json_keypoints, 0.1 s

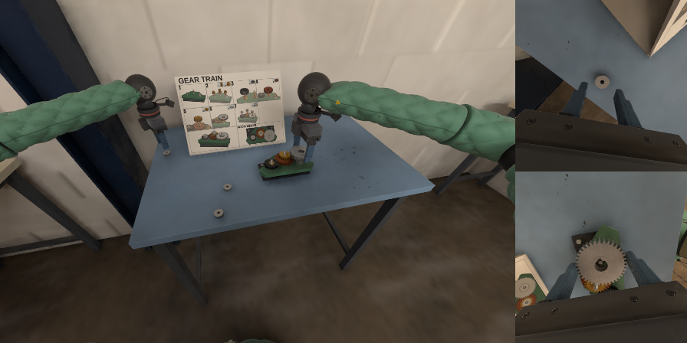R 686 -128 90, 0 0 -100, -95 -30 0, 80. L 763 409 59, 0 0 -100, -71 -71 0, 44. Camera 146 5 488, 73 3 -68, 4 -100 0
{"right": {"points": [686.1, -128.3, 209.6, 734.0, -112.9, 89.8, 639.0, -142.6, 89.4]}, "left": {"points": [762.5, 408.8, 178.6, 740.0, 386.1, 58.5, 785.6, 431.6, 58.6]}}

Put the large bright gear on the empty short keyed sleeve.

{"right": {"points": [687.2, -130.5, 210.3, 730.4, -116.5, 90.5, 644.9, -143.2, 90.0]}, "left": {"points": [762.6, 408.7, 178.6, 740.0, 386.0, 58.5, 785.6, 431.6, 58.6]}}
